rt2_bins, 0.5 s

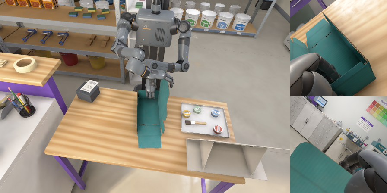R 635 106 1057, -6 37 -93, -13 92 37, 75, tips 17 1 124, 28 92 125, 6 93 125, -17 93 121. L 524 15 840, -17 -3 -99, -97 -14 17, 12, tips 16 -32 124, 25 -60 125, 6 -60 125, -14 -63 120. Base. Camera 1391 76 1752, -68 -6 -73, -13 99 3

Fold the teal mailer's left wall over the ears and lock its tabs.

0 132 103 128 128 128 128 54 128 128 128 128 128 128 128 128 128 128 128 128 128 128 128 128 128 128 230 128 128 128 128 128 128 128 128 128 128 127 128 128 128 128
